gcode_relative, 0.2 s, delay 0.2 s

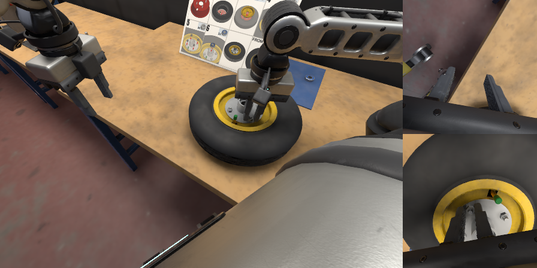R 284 -307 89, 0 0 -100, 63 78 0, 17. L 466 11 152, 0 0 -100, 65 -76 0, 50. Base. Head -32 54. Camera 102 -39 415, 50 -31 -81, -53 -85 0

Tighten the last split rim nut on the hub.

T1 G91 G1 X-0.2 Y0.2 Z-1.7 A0.0 B0.1 C23.1 S16.9
